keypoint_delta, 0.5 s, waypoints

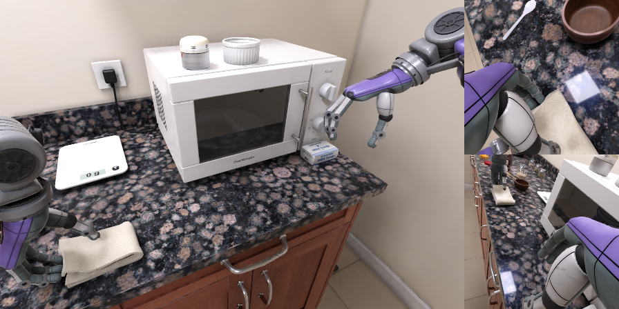R 240 240 416, -15 96 -23, -96 -9 25, 59, tips 15 9 124, 21 84 125, 4 84 126, -13 84 122. L -275 370 253, 39 88 28, 78 -47 41, 60, tips 15 -9 124, 21 -84 125, 4 -84 125, -13 -85 122. Camera 413, 0 56 83, 100 0 0

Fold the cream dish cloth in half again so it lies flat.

R500500500504500499496500501t500501500i500499500m500500500r500500500 L502491502505498499497501496t500500500i500500500m500501500r500500500
